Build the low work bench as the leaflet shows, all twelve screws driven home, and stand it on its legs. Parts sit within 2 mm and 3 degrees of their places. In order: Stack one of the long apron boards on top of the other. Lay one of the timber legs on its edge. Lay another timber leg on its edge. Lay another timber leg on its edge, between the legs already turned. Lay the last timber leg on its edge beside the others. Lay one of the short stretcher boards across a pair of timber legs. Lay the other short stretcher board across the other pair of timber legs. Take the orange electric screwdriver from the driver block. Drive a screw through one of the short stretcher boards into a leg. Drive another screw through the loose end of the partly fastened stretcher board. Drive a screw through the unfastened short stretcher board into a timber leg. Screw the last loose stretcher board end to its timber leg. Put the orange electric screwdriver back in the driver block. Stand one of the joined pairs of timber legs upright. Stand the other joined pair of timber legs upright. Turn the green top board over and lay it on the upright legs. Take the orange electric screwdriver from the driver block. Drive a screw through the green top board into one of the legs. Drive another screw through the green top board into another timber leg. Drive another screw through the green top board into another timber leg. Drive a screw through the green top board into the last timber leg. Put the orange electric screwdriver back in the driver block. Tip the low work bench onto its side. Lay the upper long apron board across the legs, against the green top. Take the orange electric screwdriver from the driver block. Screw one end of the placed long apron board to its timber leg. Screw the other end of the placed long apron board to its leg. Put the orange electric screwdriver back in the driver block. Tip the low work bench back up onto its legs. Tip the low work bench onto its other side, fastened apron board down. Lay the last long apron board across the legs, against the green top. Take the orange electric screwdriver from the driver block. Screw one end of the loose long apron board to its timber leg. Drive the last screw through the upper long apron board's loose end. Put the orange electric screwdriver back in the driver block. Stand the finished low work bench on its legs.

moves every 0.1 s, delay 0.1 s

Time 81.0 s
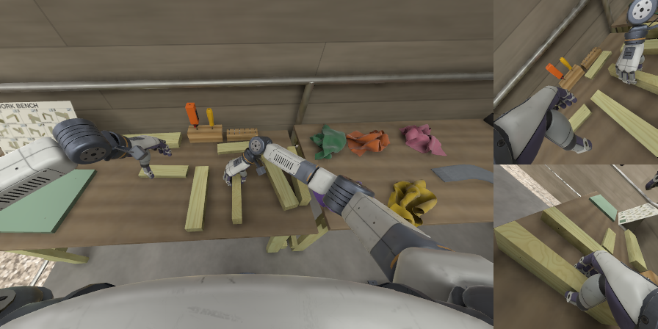C552 R487656347500600495401499485032t515522625i522570626m504569625r487567622l473566609e568600301 L426605334499600500476500403082t515502624i521405626m504405625r487404622l473407608e361564251 E500552

Rt500497500i500503500m500503500r500503500l500503500
Rt500495500i500505500m500505500r500505500l500505500
Rt500488499i500513499m500514499r501514500l500518500
Rt500491500m500511500l500516500
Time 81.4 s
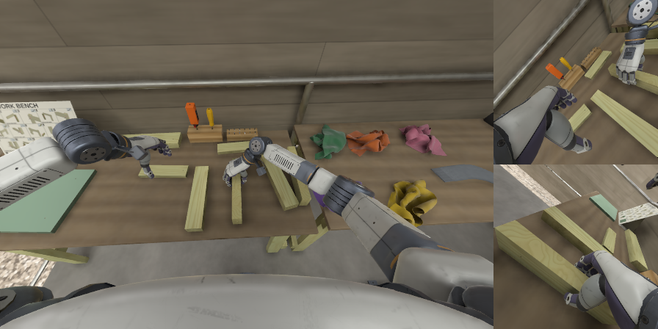C552 R487657347500600495401499485042t515518625i522575626m504574626r487572622l473570609e568600301 L426605334499600500476500403082t515502624i521405626m504405625r487404622l473407608e361564251 E500552

Rt500495500i499505500m500506500r500508499
hold
Rt500501500
Ri500499500
hold
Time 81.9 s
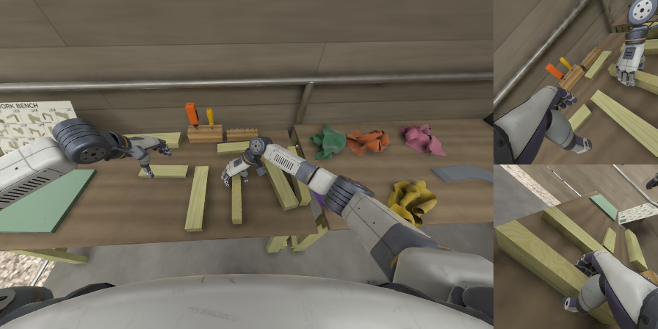C552 R487657347500600495401499485056t515511624i521583626m504582625r487583621l473585609e568601301 L426605334499600500476500403082t515502624i521405626m504405625r487404622l473407608e361564251 E500552

R500499500
R499496500
R499492500
R499486500
R500479499
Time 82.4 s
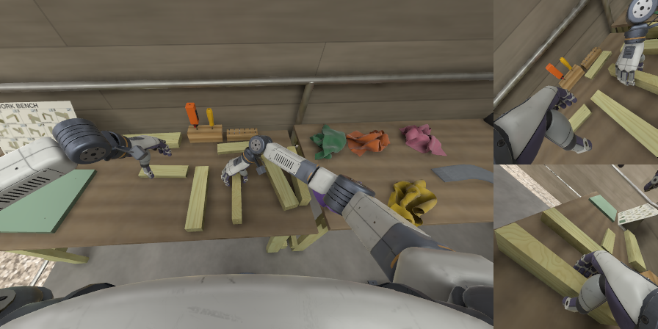C552 R487655347500600495401499485056t515511624i521582626m504582625r487583621l473585609e568600301 L426605334499600500476500403082t515502624i521405626m504405625r487404622l473407608e361564251 E500552

R499471500
R498465500
R498464501
R500467501
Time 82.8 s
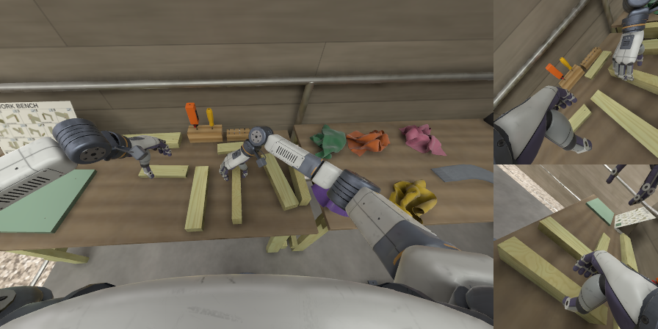C552 R486644347500600495401499485056t515511624i521582626m504582625r487583621l473585609e570597303 L426605334499600500476500403082t515502624i521405626m504405625r487404622l473407608e361564251 E500552

R500475501
R499483500499500500500
R499491500
hold
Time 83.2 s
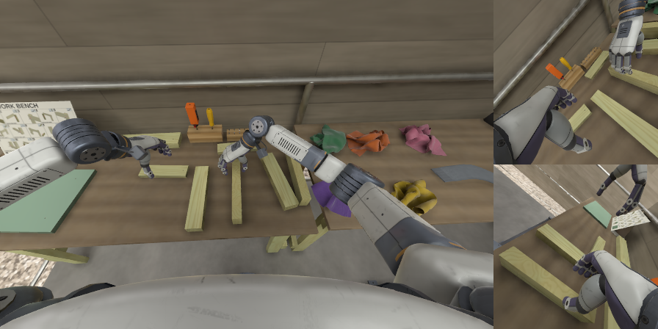C552 R486634347500600495401499485056t515511624i521582626m504582625r487583621l473585609e571593305 L426605334499600500476500403082t515502624i521405626m504405625r487404622l473407608e361564251 E500552

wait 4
R500502500
hold
hold
hold
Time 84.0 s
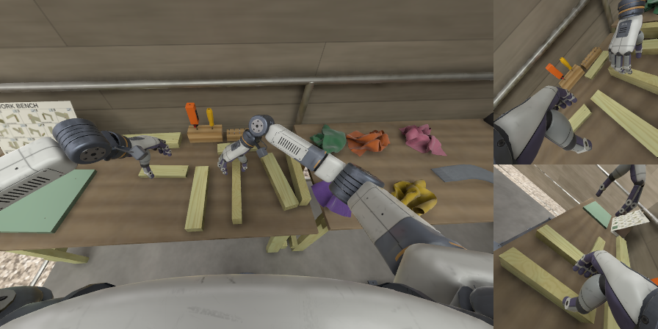C552 R486633347500600494401499485056t515511624i521582626m504582625r487583621l473585609e571593306 L426605334499600500476500403082t515502624i521405626m504405625r487404622l473407608e361564251 E500552

R506501501t500494500i500506500m500506500r500506500l500506500 L502498501501503500500t500494500i500505500m500506500r500505500l500506501
R514502503501499500500t500488500i500512500m500512500r500512500l500509498 L504495502503506499500t500495500i500501500m500502500r500506500l499501501
R525504507501498500500 L509491503505511498500t500478500i500510501m500506500r500506500l499500500
R534505511501497500500l500505498 L513489503507515497500t500496500i500504500m500505500r500504500l499501499
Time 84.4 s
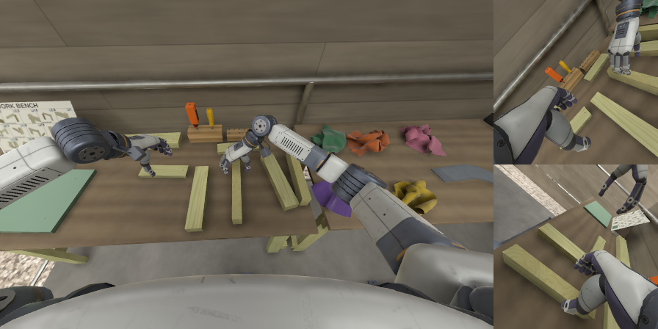C552 R490634348500600495401499484073t515503625i521591626m504591626r487592622l473591609e573593305 L427604335500600503470503405073t515496625i521408626m504408625r487409622l473412610e361563251 E500552

R544507515501496500500l499505498 L516486503510519496500t500498499i500502499m500505500r500504500l500502500
R550508517502496500500e524494495 L518483504511522495500i500500499m500505500r500504500
R552510517502496500500e524493495 L518482503512524494500t500501500i500503500r500503500
R551511518502495500500 L518483502512524494500t501481498i500510500m500505499
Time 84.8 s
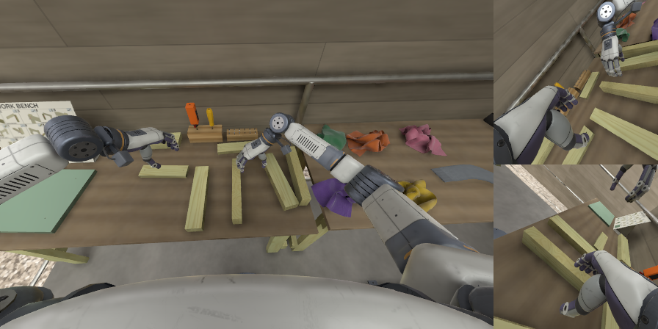C552 R508637354500600497402500479080t515499624i521594626m504594625r487595621l473593608e581592303 L434598337508599515446517418062t515491624i521413625m504415625r488414622l474417611e360562250 E500552

R550514518502495500500 L517483502512524494500t500500501i500503500m500501500
R547516518502496500500 L518483503512524494500t500504500
R539519514501497500500 L517484504512524495500i500497500
R529520510501498500500 L517484505512524495500
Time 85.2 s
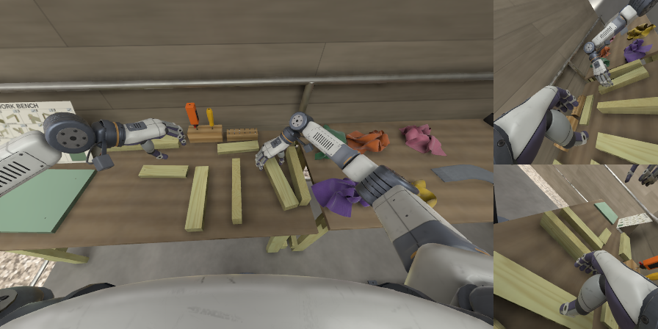C552 R525642360500600500404500473080t515499624i521594626m504594625r487595621l473593608e587591302 L441591338521594525426532440055t515487625i521417625m504417625r488415622l474417611e360562250 E500552

R516518505 L516484506512524495500
R507514503 L517484506512524494500
R501508501 L517484505512524494500e514524525
R500503501 L517484505512523495500
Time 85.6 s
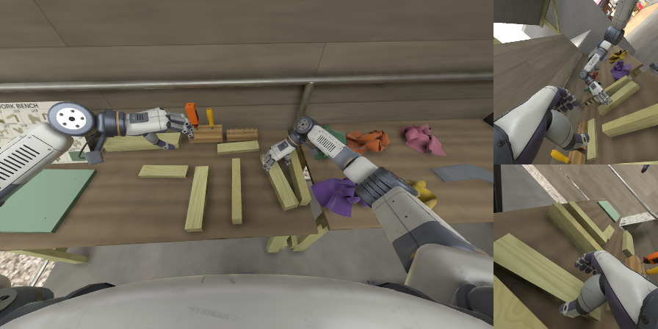C552 R534649363499600500404500472080t515499624i521594626m504594625r487595621l473593608e587592301 L450583340539586531414547479059t515490624i521416625m504416625r488415622l474417611e364570257 E500552

L516485505511521496500
L514487505509519496500
L509491504507514497500
L505495503504509498500
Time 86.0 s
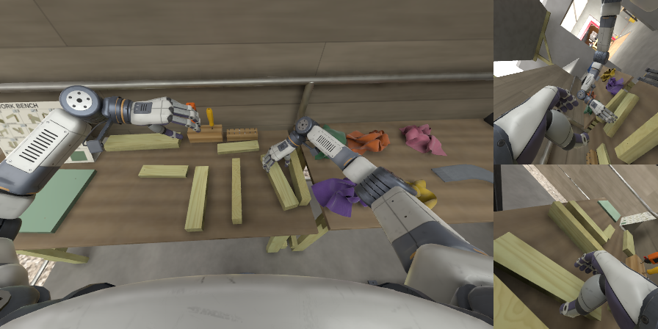C552 R534650363500600501404500472080t515499624i521594626m504594625r487595621l473593608e587592301 L455578342552580531415552508059t515490624i521416625m504416625r488415622l474417611e370579268 E500552

L502497501
L501499500
hold
hold
R500504500
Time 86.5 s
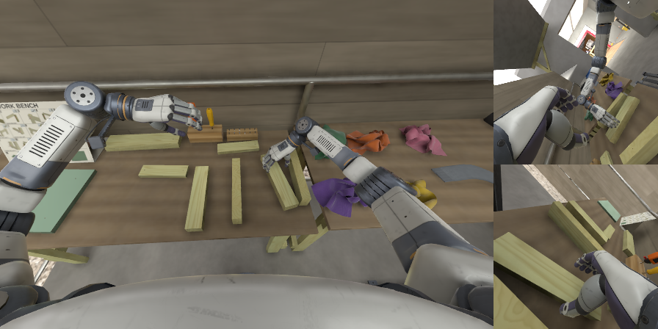C552 R534650363500600501404500472080t515499624i521594626m504594625r487595621l473593608e587592301 L457576342556578529417553516059t515490624i521416625m504416625r488415622l474417611e373580271 E500552

R500509500
R500516500
R500521500500499500500
R499523499
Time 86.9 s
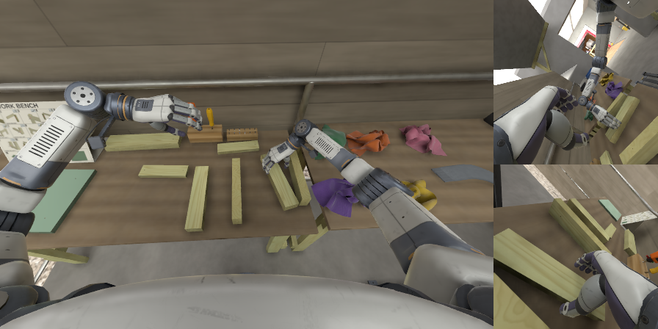C552 R534654363500600501404500472080t515499624i521594626m504594625r487595621l473593608e585593301 L457576342556578529417553516059t515490624i521416625m504416625r488415622l474417611e373580271 E500552

R499522499
R500516500
R500511500
R500505500
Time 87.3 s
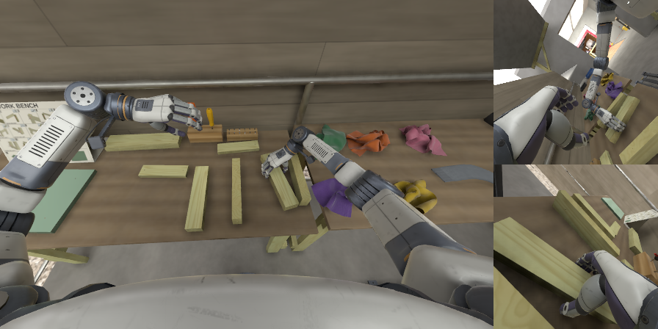C552 R533662363500600500404500471080t515499624i521594626m504594625r487595621l473593608e582595301 L457576342556578529417553516059t515490624i521416625m504416625r488415622l474417611e373580271 E500552

hold
hold
Rt500505500i500496500m500495500r500494500l499494501
hold
Rt500505500i500496500m500495500r500495500l499495501
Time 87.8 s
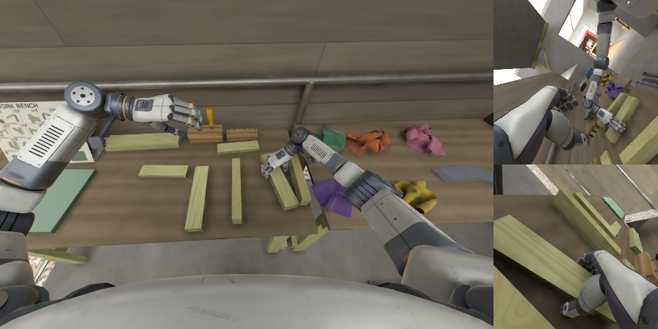C552 R533663363500600501404500471078t515500624i521593626m504593625r487593621l473591609e581595301 L457576342556578529417553516059t515490624i521416625m504416625r488415622l474417611e373580271 E500552

Rt500505500i500496500m500495500r500495500l499504499
Rt500505500i500496500m500495500r500495500
Rt500504500i500496500m500495500r500495500
Rt500504500i500496500m500495500r500495500
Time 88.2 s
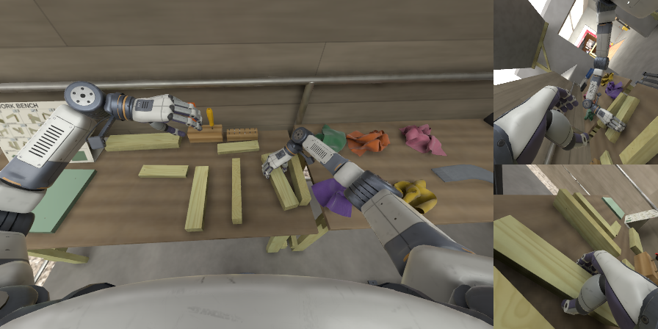C552 R533663363500600501404500471067t515506624i521588626m504587625r487587621l473587610e581595301 L457576342556578529417553516059t515490624i521416625m504416625r488415622l474417611e373580271 E500552

Rt500499500i500496500m500495500r500495500
Rt500499500i500496500m501500500r500501500
Ri500496500m500501500r500501500
Rt500501500i500500499m500499500r501500500
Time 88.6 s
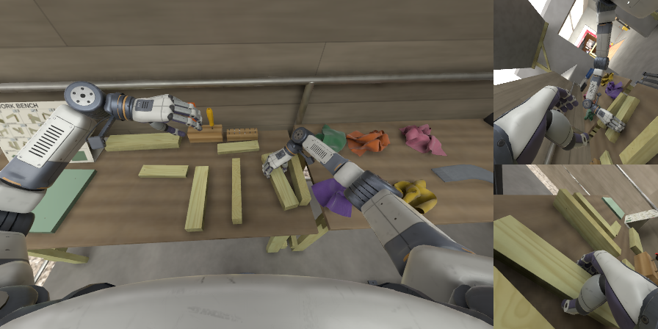C552 R533663363500600501404500471062t515506624i521584626m504583626r487582622l472590609e581595301 L457576342556578529417553516059t515490624i521416625m504416625r488415622l474417611e373580271 E500552

Rt501522498i500490499m500493499r500497500l500499500
Rt502542492i500480497m500488498r500495500l500498501
Rt504554483i499471494m500484496r500493499l500497501
R500498500r500492499l500497501
R499494500t505553481i499469493m501481495l500499500
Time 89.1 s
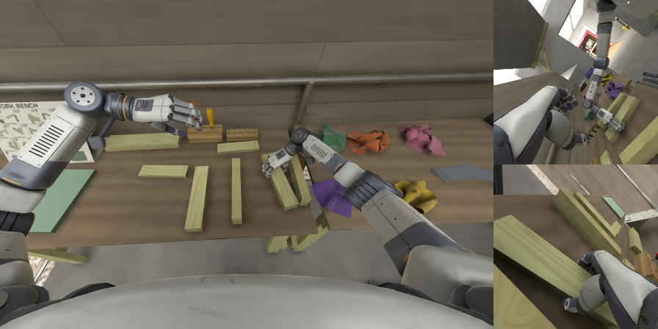C552 R534663363500600501404500471057t515510624i521582625m504582625r487582621l472588610e581595301 L457576342556578529417553516059t515490624i521416625m504416625r488415622l474417611e373580271 E500552

R500486501
R501475501r501492499l501500500
R501463501i500468493l500499500e515487502
R499453502500500501500e516483503
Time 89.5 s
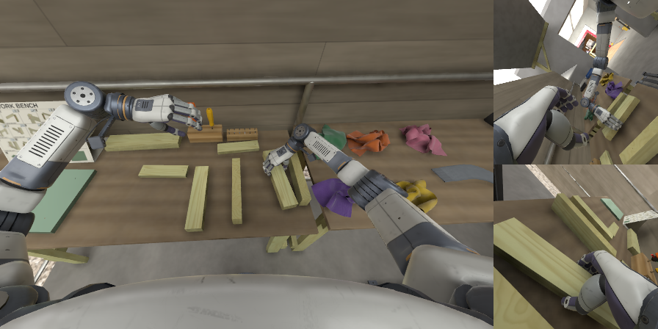C552 R534656363500600501404500471057t518511625i520583625m504582625r487581621l473587610e583594301 L457576342556578529417553516059t515490624i521416625m504416625r488415622l474417611e373580271 E500552

R494448502500501503500t501552482e514484504
R486450501500501507500e509489502
R476453502501501513500t501552481l500499500
R465458505502502518500
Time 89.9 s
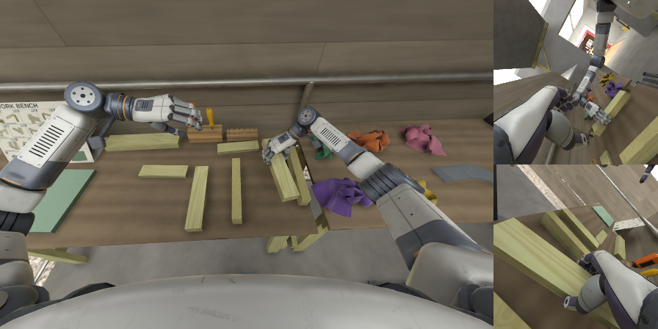C552 R530637364493600502404494472057t518510625i520583625m504582625r488581621l472586610e589589302 L457576342556578529417553516059t515490624i521416625m504416625r488415622l474417611e373581271 E500552

R457464507503502523500
R454468506504502525500
R456471506504503526500 L501502501
R456471506504503527500 L504505502
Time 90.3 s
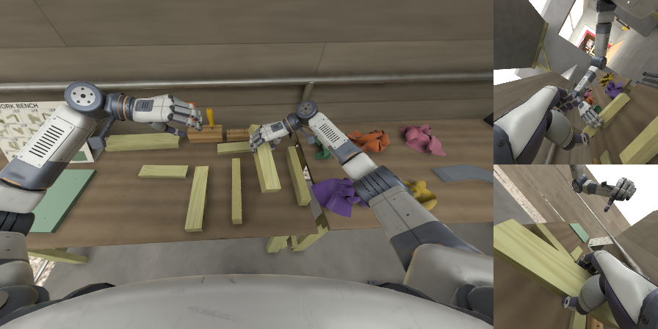C552 R512622367462592507410465473057t517510625i520582625m504582625r488581621l473585610e585591302 L457576342556578529417553516059t515490624i521416625m504416625r488415622l474417611e373580271 E500552

R456471506504503527500t501553481i500469493l500499500e478515498 L509512504
R455471507504503526500 L514519506
R456472508504503525500 L518525509
R460475506504502523500 L518527510
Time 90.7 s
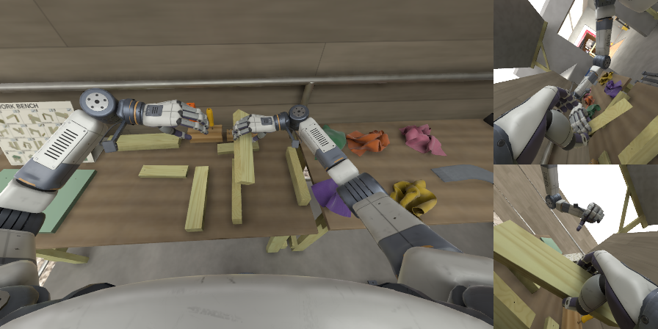C552 R492610370432572514427436474057t515510624i521582625m504582625r488582621l473584610e576598301 L461582345556578529417553516059t515490624i521416625m504416625r488415622l474417611e375583272 E500552

R469480504503502518500 L515524509
R478485502502501512500 L512517506
R486491501501501507500 L508510503
R494495500
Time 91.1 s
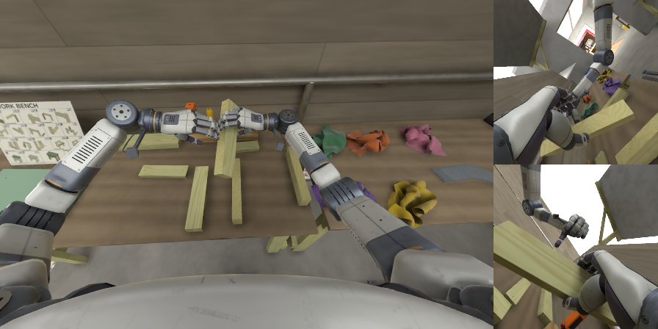C552 R480602371418554518443423472057t515510624i521581625m504582625r488582621l473584610e565602300 L467591348556578529417554516059t515490624i521416625m504416625r488415622l474417611e380588275 E500552

L501500500
hold
hold
B500500499
B500500490
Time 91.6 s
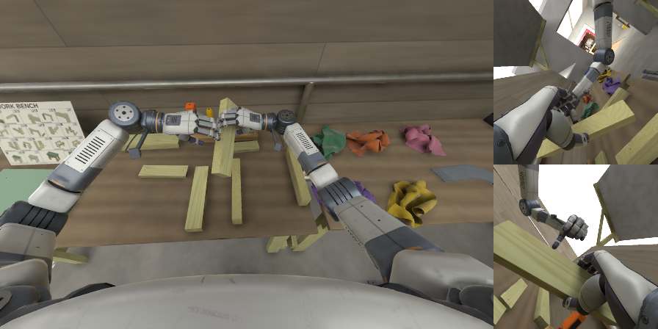C552 R479602372417553519444422472057t514509624i521581625m504582625r488582621l473584610e563602300 L468591348556578529417553516059t515490624i521416625m504416625r488415622l474417611e380589276 E500552

B500500474
B500500456
B500499443
R502499500 B500499436
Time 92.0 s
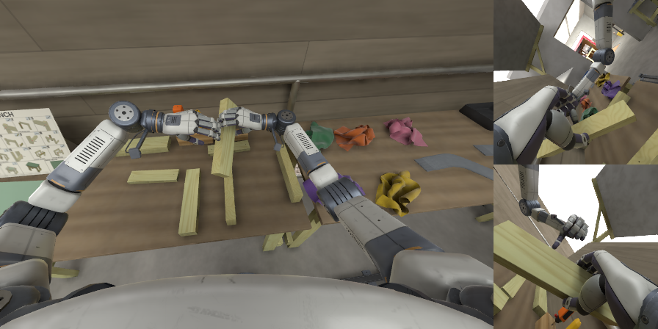C552 R479602372417553519444422472057t514509624i521581625m504582625r488582621l473584610e562602302 L468591348556578529417554516059t515490624i521416625m504416625r488415622l474417611e380589273 E500552

Rt505554481i499470493m500482496l500499500 B500499436
B500500444
B501500456
B500500474
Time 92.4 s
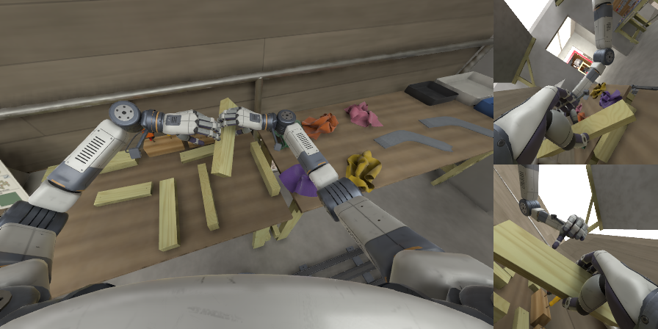C552 R479602372417553519444422473057t515509624i521581625m504582625r488582621l473583610e563602300 L467591348556578529417553516059t515490624i521416625m504416625r488415622l474417611e380589276 E500552

hold
hold
hold
hold
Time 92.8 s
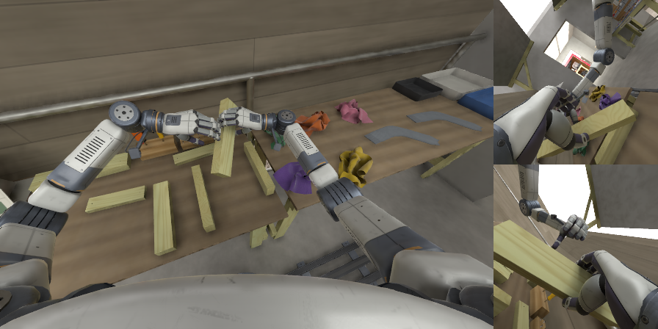C552 R479602372417553519444422472057t515509624i521581625m504582625r488582621l473583610e563602300 L468591348556578529417553516059t515490624i521416625m504416625r488415622l474417611e380589276 E500552

hold
hold
hold
hold
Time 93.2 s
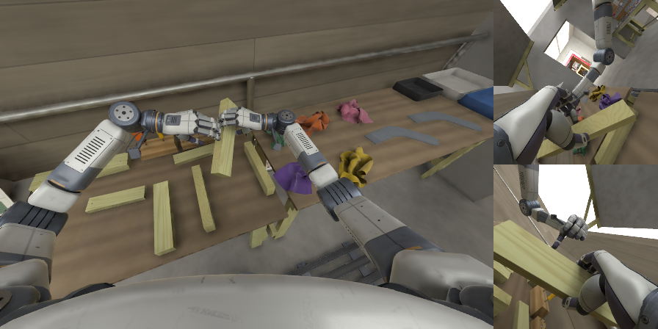C552 R479602372417553519444422472057t515509624i521581625m504582625r488582621l473583610e563602300 L467591348556578529417553516059t515490624i521416625m504416625r488415622l474417611e380589276 E500552

hold
hold
L502504501500501500500
L504508503501502501500
L507515506502504501500
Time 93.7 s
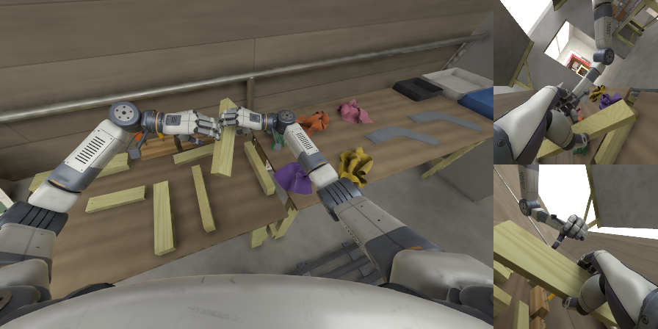C552 R479602372417553519444422472057t515509624i521581625m504582625r488582621l473583610e563602300 L468592348556578529417553516059t515490624i521416625m504416625r488415622l474417611e381589276 E500552

L510520508502504501500
L512523507501504501500
L513522506501503501500
L512519505
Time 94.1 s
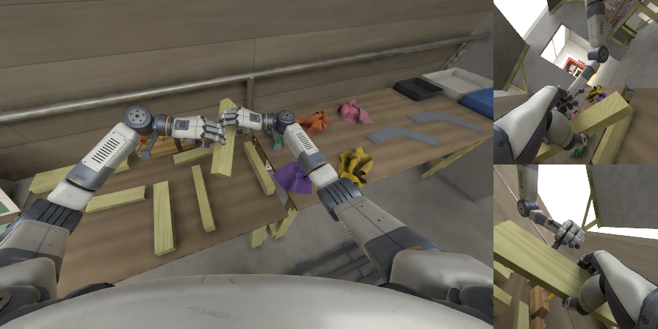C552 R479602372417553519444422472057t515509624i521581625m504582625r488582621l473583610e563602300 L471599351556578527417552522059t515490624i521416625m504416625r488415622l474417611e385593279 E500552

L512517504
L508512503
L506508503
hold
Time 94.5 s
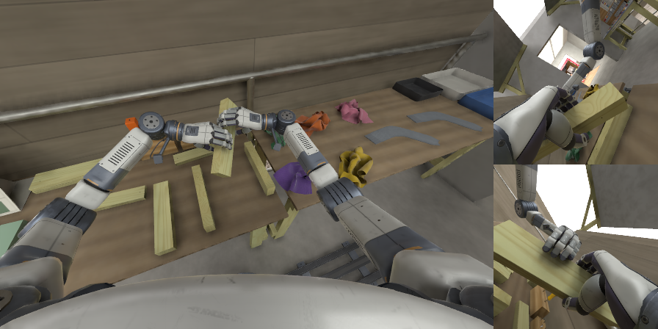C552 R479602372417553519444422472057t515509624i521581625m504582625r488582621l473583610e563602300 L476606353556578527418551523059t515490624i521416625m504416625r488415622l474417611e390596281 E500552

L501501500
hold
hold
Lt500487500i500512500m500512500r500512500l499504498
hold
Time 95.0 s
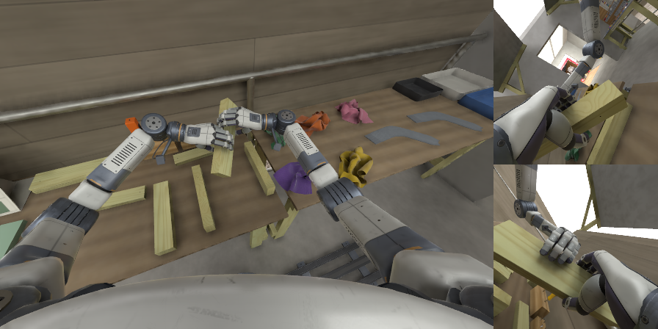C552 R479602372417553519444422472057t515509624i521581625m504582625r488582621l473583610e563602300 L477607353556578527417551523059t515490624i521416625m504416625r488415622l474417611e390597281 E500552

Lt500488500i500512500m500512500r500512500l499504498
Lt500491500m500505500l499509499
Lt500502500i500501500m500501500r500507500l499510500
Lt501483495i500510497m500505498r500503499l500508500
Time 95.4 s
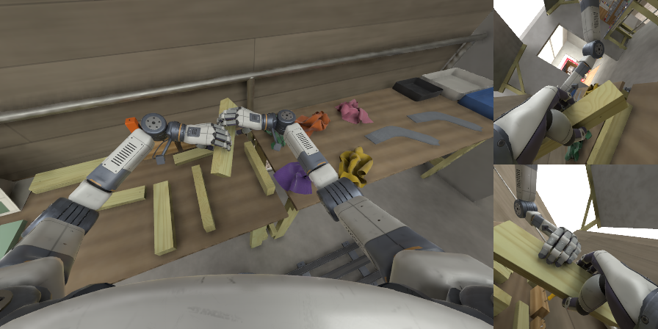C552 R479602372417553519444422472057t515509624i521581625m504582625r488582621l473583610e563602300 L477607353556578527417551523035t515479625i521429626m504429626r487428622l473424609e390596281 E500552

Lt504463486i499520494m501510496r500506498
Lt506450476i499526491m501513495r501508498l501503500
Lt505453477i499526491r501507498
Lt505452476i500528490m500515495
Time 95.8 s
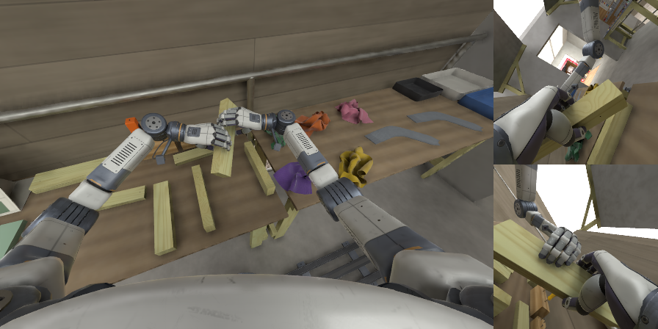C552 R479602372417553519444422472057t515509624i521581625m504582625r488582621l473583610e563602300 L477607353556578527417551524032t516477624i520430625m504430625r487430622l472430609e390596281 E500552

Li500529489m500516495r500508498
hold
Lt505454478i498527490m501515495r500507498
Rt503542490i499477496m500487498r500494500 Lt504459482i498524492m501513496r501506498
Rt501515499i500492500m500495500r500498500 Lt503462484i499522493m500512496
Rt500499500i500501500m500501500r500501500l500501500 Lt503464486i499521494
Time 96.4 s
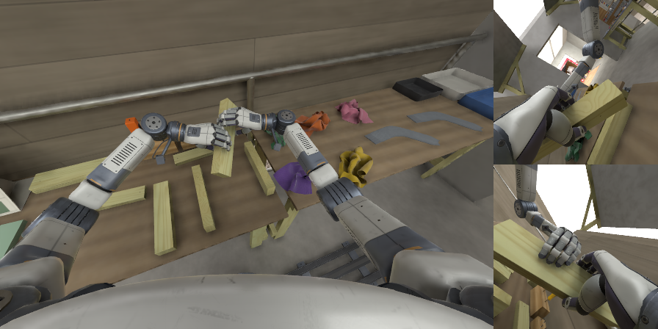C552 R479602372417553519444422472057t516509625i521581625m504582625r488582621l473583610e563602300 L477607353556578527417551524031t516477624i521430625m504430625r487430622l473430609e390596281 E500552

Rt500497500i500503500m500503500r500503500 Lt502465487m500511497r500505499
Rt500496499i500505499m500505499r500506500l500505500 Lt502466487i499520494l500502500
Rt500486498i500516499m500516499r500515500l500514496 Lt500467488m501510497
R500501499t499488499i500512500m500512500r500512500 Ll500502500
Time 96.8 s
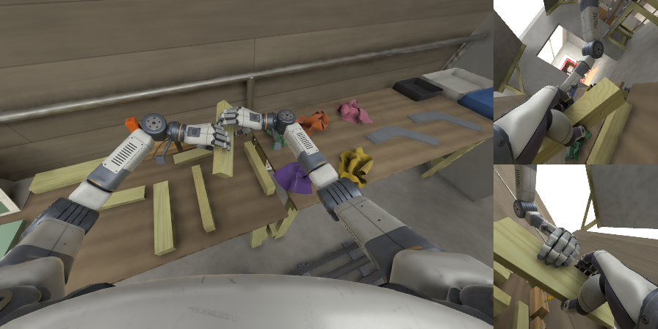C552 R479601372417553519444422473066t516504624i521585625m504585626r488585622l473586610e563602300 L476608353556578527417551523031t518477624i520430626m504431625r488432621l473432609e390597281 E500552

Ri500506500m500506500r500506500l500506498 Lt499463486i500522493m501511496
Rt498499500 Lt499461484i500524493r500504499l500502500
Rt499503501 Lt499460483i500524492l500502500
Rt499505501 Lm500511496
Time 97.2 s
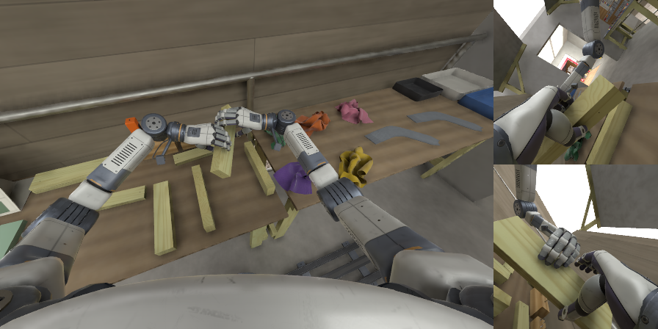C552 R479602372417553519444422473089t515491623i521596625m504596625r488596622l473596606e563602300 L477608353556578527417551523031t518477624i520430625m504431625r487432621l473433609e390597281 E500552

R503498499t499506501
R508495498t500506501 Lt498462485
R515489496t500505501 Lt497463485i501522493
R522484494t500505501 Lt497464486m501510496
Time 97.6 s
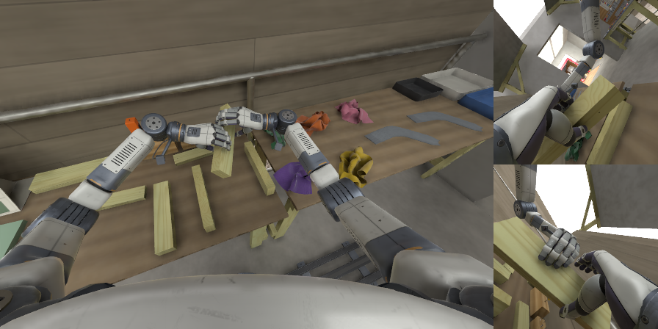C552 R481601371417553519444422473085t514495624i521596625m504595625r488596622l473596606e565602300 L477607353556578527417551523031t518477624i519430625m504431625r487432621l472434609e391596281 E500552

R530479492 Lt496465487i501521494r501503500
R537477491t501501500 L500499499500500501500
R542476490499501500500t501499500 L500502499499498502500t495466487i500520494m500509496l501502499
R544477488498503499500e538497488 L499507498498496504500
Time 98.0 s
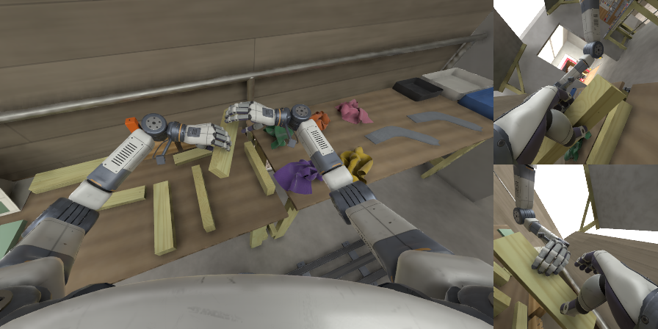C552 R492593369417553519444422473081t515500625i521596625m504595625r488596622l473596606e574603297 L477608353556578527417551523032t518477624i521430625m504431625r488432622l472434610e390596281 E500552

R542483487496506497500 L499515496495493507500t495467488m500509497r500504499
R539490487494510495500 L498520494492490511500t497462484i499521493m501510496r500505499l501502500
R535498485490514494500 L498527492489487514500t497460484i499522493m501511496e488489497
R532505483488517492500 L497531492488485516500
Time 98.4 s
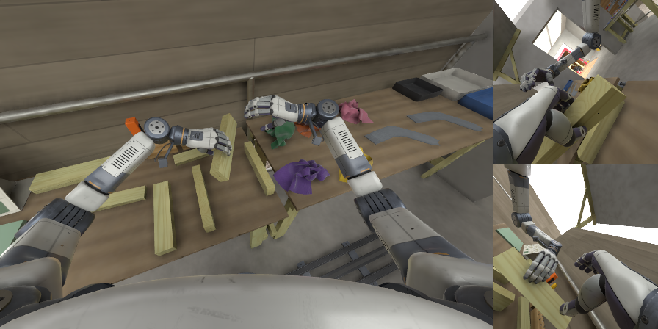C552 R509587364421557523439423482082t515499625i521596625m504595625r488596622l473596606e589602291 L476614352546585525411544512032t517477624i521430625m504431625r487432622l473433609e388595280 E500552

R530508481487519491500 L497534491487484516500t498459483i500523493r501506498
R529508480487519491500 L497532491487484516500t497461484i500522493
R530509481487520491500 L496533492487484516500t497463485i500521493m500510496
R531511483487520491500 L496533493488485515500t496464486i500520494r500505499
